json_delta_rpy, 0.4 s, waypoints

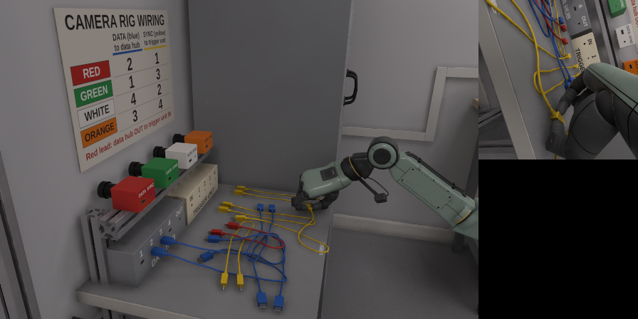R 569 81 5, 43 -29 -86, 70 70 12, 3, tips 22 39 129, 25 69 131, 8 54 76, -13 52 67. Camera 197 963 512, 53 -77 -36, -83 -56 0

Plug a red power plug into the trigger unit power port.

{"arm": {"grip": 0.08, "thumb": {"thumb_x": 0.0, "thumb_y": -3.3, "thumb_z": 0.0}, "index": {"index_x": -1.0, "index_y": 6.5, "index_z": -1.0}, "middle": {"middle_x": 0.0, "middle_y": -2.2, "middle_z": 9.8}, "ring": {"ring_x": 0.0, "ring_y": -2.8, "ring_z": 9.8}}}
